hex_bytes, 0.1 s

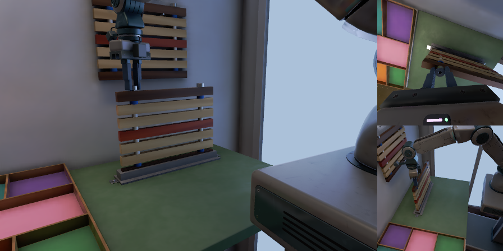R -160 39 723, 0 100 0, 56 0 83, 23. Base. Camera 315, 0 21 98, 100 1 0

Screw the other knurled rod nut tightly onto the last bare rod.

8008008008008047F5A6D800800800
